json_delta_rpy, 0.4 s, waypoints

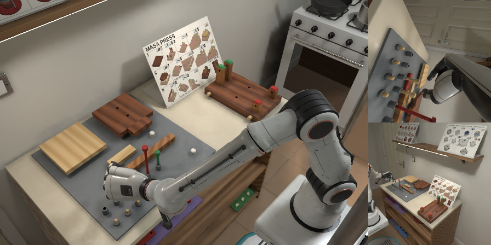R 569 430 140, 70 -48 -53, 56 83 0, 18, tips 22 39 176, 21 94 178, 9 62 106, -14 58 94, -30 55 85. Base. Camera -51 762 1070, 50 -50 -71, -70 -71 1

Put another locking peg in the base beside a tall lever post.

{"arm": {"position": {"x": 1.5, "y": -1.9, "z": -39.9}, "rotation": {"roll": -0.2, "pitch": 0.5, "yaw": 0.7}, "thumb": {"thumb_x": -0.4, "thumb_y": -0.3, "thumb_z": 0.5}, "index": {"index_x": -0.4, "index_y": 0.0, "index_z": 0.2}, "middle": {"middle_x": -0.1, "middle_y": -0.2, "middle_z": -1.0}, "ring": {"ring_x": 0.0, "ring_y": 0.1, "ring_z": -0.8}, "little": {"little_x": 0.2, "little_y": 0.0, "little_z": 0.1}}}
